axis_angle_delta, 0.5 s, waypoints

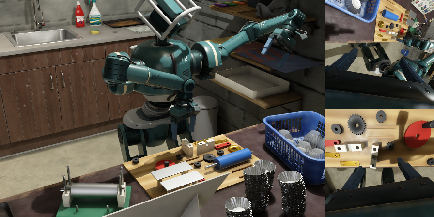R 304 -36 107, 1 -1 -100, 29 -96 1, 89. L 264 420 345, 10 -61 -79, -2 -79 61, 110. Base. Camera 1522 -715 851, -82 39 -42, 43 90 0

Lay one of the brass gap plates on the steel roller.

right position: -4.4 11.9 -2.7; rotation: 0.06 0.02 -1.00 11.6
left position: 0.0 0.0 0.0; rotation: -0.89 -0.44 0.12 0.1
base: 0.0 0.0 0.0
